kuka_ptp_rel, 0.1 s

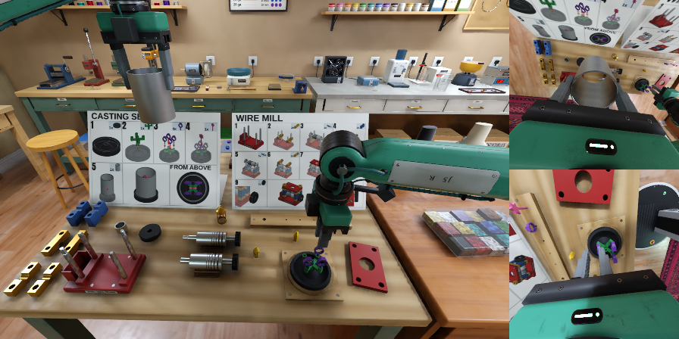R joints 101 36 -94 116 -81 89 -15, 491 -109 962, -1 0 -100, -100 -7 1, 18. L joints 131 36 -104 74 -62 109 -142, 614 272 1255, 1 0 -100, 0 -100 0, 76. Torso joints 555. Base. Camera 144 9 1366, 83 8 -55, 9 -100 0

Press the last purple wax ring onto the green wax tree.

R: PTP_REL {A1 0.41, A2 -0.02, A3 -1.13, A4 -3.15, A5 0.01, A6 -0.38, A7 -3.27}
R: GRIP(23.9)
L: PTP_REL {A1 -0.01, A2 0.04, A3 0.00, A4 0.05, A5 -0.01, A6 -0.03, A7 0.00}
L: GRIP(65.4)
